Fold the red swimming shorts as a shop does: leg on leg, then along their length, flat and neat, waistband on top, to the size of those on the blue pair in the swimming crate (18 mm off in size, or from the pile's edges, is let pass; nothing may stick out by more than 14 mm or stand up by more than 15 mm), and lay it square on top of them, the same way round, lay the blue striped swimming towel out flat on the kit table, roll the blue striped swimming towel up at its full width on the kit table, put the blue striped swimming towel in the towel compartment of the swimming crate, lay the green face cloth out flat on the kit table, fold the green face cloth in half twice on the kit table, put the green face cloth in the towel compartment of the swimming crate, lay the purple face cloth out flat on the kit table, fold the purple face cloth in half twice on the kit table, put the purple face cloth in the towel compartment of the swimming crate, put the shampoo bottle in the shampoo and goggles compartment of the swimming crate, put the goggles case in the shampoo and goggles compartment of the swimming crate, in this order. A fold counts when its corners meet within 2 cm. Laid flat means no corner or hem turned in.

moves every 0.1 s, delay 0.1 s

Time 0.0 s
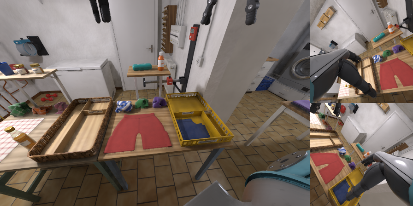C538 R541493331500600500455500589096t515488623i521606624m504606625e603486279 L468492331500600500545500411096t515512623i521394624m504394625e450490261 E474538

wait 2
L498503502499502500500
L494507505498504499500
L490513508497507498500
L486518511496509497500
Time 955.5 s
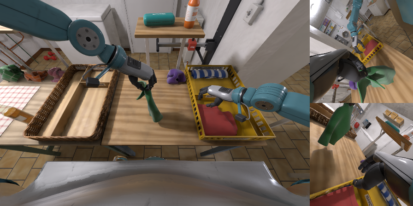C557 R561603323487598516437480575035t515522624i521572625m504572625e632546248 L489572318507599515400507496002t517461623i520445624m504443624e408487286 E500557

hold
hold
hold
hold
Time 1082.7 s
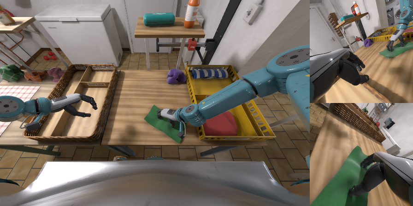C557 R515636310499600501423499564083t514498625i521595625m504597625e588539304 L425600307540592499451520415024t515473624i521433626m504433626e363530232 E500557

R504501492500511500500t501495500i500505500m500503500e514521490
R504501492500511500500t501497500i500502500m500501500e513522489
R504501492500511500500t501496499i500502500m500502500e511522488
R504501492500511500500e509522488
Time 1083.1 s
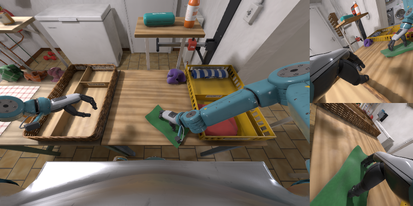C557 R516635307499600501434499575091t514494625i521600625m504600625e593547300 L425600307540592499451520415024t515473624i521433626m504433626e363530231 E500557

R504502492500510500500t501497500i501502501m500501501e506518491
R504502492500510500500
R504501492500510500500
R504501491500510500500t502498500
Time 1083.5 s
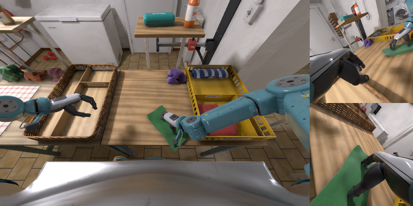C557 R518635304499600501445498584095t514493624i522602625m504602625e596554296 L425600307540592499451520415024t515473624i521433626m504433626e363530231 E500557

R504501491500510500500
R504501492499510500500i499500500
R503501492499510500500t501500500i499499500m499500500
R502501493500510500500t500505501i499496501m500499500
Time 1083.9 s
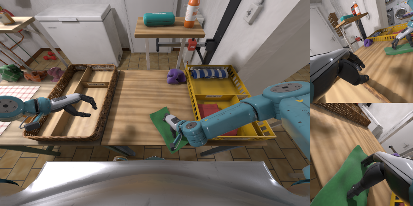C557 R519635300499600501458499591095t516492624i521602625m504602626e596558294 L425600307540592499451520415024t515473624i521433626m504433626e363530231 E500557

R502502495500510500500t500511502i500493502m500497500
R501501497500509500500t500511502i500492501m500496500
R501501498t500507501i500495500
R501501499500502499500t500502500i500499499
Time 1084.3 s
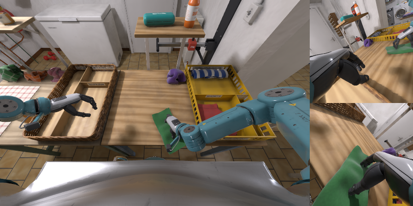C557 R520635299499600501470499595082t515500626i521594627m504599625e595563293 L425600307540592499451520415024t515473624i521433626m504433626e363530231 E500557

R500495500t501499500e498495503
R500488500e499491504
R500480501t500498500i500501500e502488505
R500476502t500497499i500502500m500499500e504488505
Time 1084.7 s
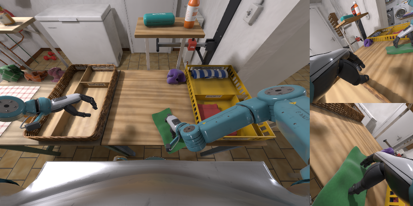C557 R520631299500600501470499595083t515499626i521595626m504599626e594560295 L425600307540592499451520415024t515473624i521433626m504433626e363530232 E500557

R500477502t500498500i500499500e503488504
R500482502t500497499i500501500e502490503
R500490502t500500499i500499500e501493502
Rt500507501i500496501m500497500
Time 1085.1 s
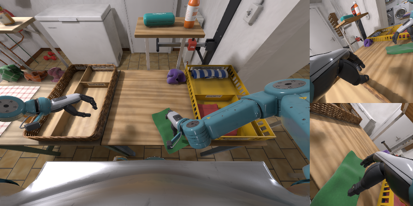C557 R520623300500600501470499595086t515496625i521596626m504598626e595556296 L425600307540592499451520415024t515473624i521433626m504433626e363530232 E500557

Rt500514502i500491501m500495500
Rt500498499i500502499m500500499
Rm500502500
hold
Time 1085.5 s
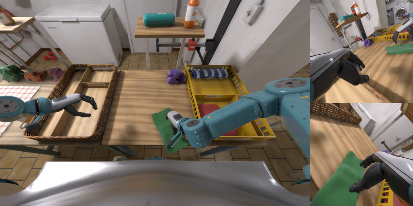C557 R520623300500600501470499596077t515502626i521593626m504595625e595556296 L425600307540592499451520415024t515473624i521433626m504433626e363530232 E500557

B499500500
Ri500501500 B492500500
B478500500
B463500500
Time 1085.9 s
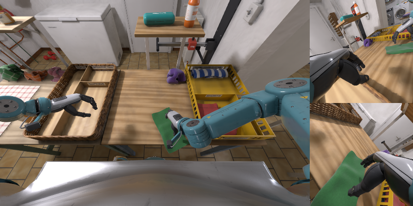C557 R520623299500600501470499596086t515496624i521597625m504597625e595556296 L425601307540592498451520415024t515473624i521433626m504433626e363530232 E500557

B451500500
B445500499
B444500499
R500500500 B448500500
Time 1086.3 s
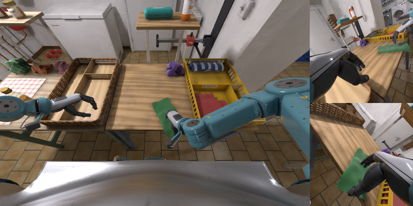C557 R520623300500600501470499595086t515496624i521597625m504597625e595556296 L425600307540592499451520415024t515473624i521433626m504433626e363530232 E500557

B457500500
B470500500
B486500500
hold
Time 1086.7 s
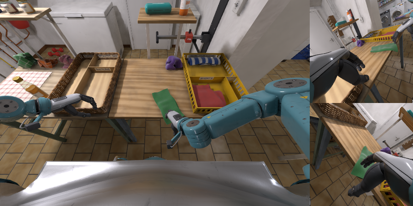C557 R520623300500600502470498595086t515496624i521597625m504597625e595556298 L425600308540592499451520415024t515473624i521433626m504433626e363531233 E500557

hold
hold
hold
hold
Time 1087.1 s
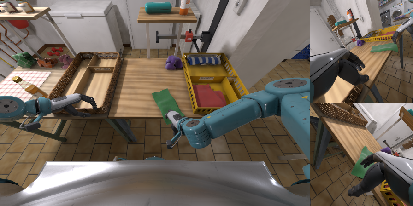C557 R520623300500600501470499595086t515496624i521597625m504597625e595556296 L425600307540592499451520415024t515473624i521433626m504433626e363530232 E500557

hold
R507507506506499502500
R513514510513498505500t500501500i500499500m500499500
R515516511516498506500
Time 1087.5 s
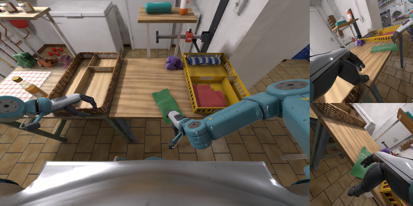C557 R522625302498600507470493595086t515496624i521597625m504597625e597556295 L425600307540592499451520415024t515473624i521433626m504433626e364530232 E500557

R513515511516498506500t500501500m500500499
R511515511516497506500m500499500
R509514511516497506500i500499500e514517477
R508513511516498506500e513520475
